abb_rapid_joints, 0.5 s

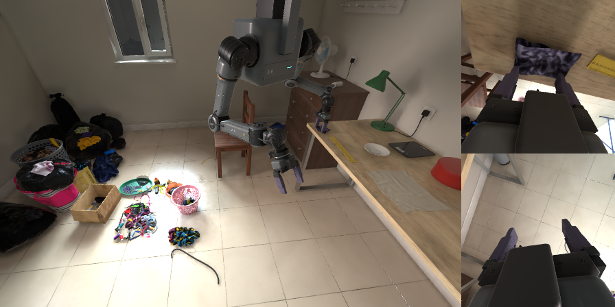R joints -16 8 0 122 -16 -71 21, 445 -249 1013, 57 0 -82, 0 -100 0, 94. L joints -38 22 50 82 -68 -45 88, 65 594 835, -1 0 -100, 91 -41 0, 76. Torso joints 608. Base. Camera 762 -790 1607, -65 47 -60, 59 81 0
T_ROB_R: MoveAbsJ [-16.3,7.8,0.3,122.5,-16.2,-70.6,21.2], vmax, fine, tool0;
T_ROB_R: g_MoveTo 94.0;
T_ROB_L: MoveAbsJ [-38.1,21.8,49.9,82.3,-68.3,-44.8,88.5], vmax, fine, tool0;
T_ROB_L: g_MoveTo 76.5;
Set_torso [607.6];
Set_base [0.0,0.0,0.0];

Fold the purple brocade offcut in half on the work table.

T_ROB_R: MoveAbsJ [-16.3,7.8,0.4,122.5,-16.3,-70.6,21.2], vmax, fine, tool0;
T_ROB_L: MoveAbsJ [-37.3,21.7,48.1,79.4,-64.1,-44.0,85.0], vmax, fine, tool0;
Set_base [0.2,0.1,0.0];
